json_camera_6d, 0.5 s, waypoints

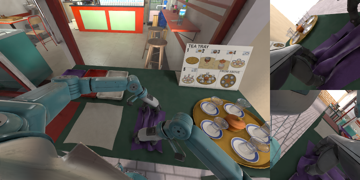R 48 252 479, -1 69 72, -99 -13 11, 49, tips 15 14 125, 21 79 126, 4 79 126. L 91 127 602, 1 69 72, -99 -12 12, 53, tips 15 -13 124, 21 -83 126, 4 -78 125. Base. Head 28 46. Camera 536, 0 -69 -72
{"right": {"position": [0.048, 0.252, 0.479], "rotation": [-0.165, 0.712, -0.682, -0.986, -0.128, 0.105], "gripper": 0.049, "thumb": [0.015, 0.014, 0.125], "index": [0.021, 0.079, 0.126], "middle": [0.004, 0.079, 0.126]}, "left": {"position": [0.091, 0.127, 0.602], "rotation": [-0.168, 0.712, -0.682, -0.986, -0.116, 0.121], "gripper": 0.053, "thumb": [0.015, -0.013, 0.124], "index": [0.021, -0.083, 0.126], "middle": [0.004, -0.078, 0.125]}, "base": [0.000, 0.000, 0.000], "head": [0.489, 0.804]}

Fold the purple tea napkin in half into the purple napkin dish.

{"right": {"position": [0.050, 0.254, 0.482], "rotation": [-0.163, 0.710, -0.685, -0.987, -0.129, 0.101], "gripper": 0.070, "thumb": [0.015, 0.000, 0.123], "index": [0.021, 0.086, 0.126], "middle": [0.004, 0.086, 0.126]}, "left": {"position": [0.091, 0.128, 0.603], "rotation": [-0.168, 0.710, -0.684, -0.986, -0.119, 0.119], "gripper": 0.071, "thumb": [0.015, -0.003, 0.123], "index": [0.021, -0.085, 0.126], "middle": [0.004, -0.093, 0.125]}, "base": [0.000, 0.000, 0.000], "head": [0.490, 0.804]}
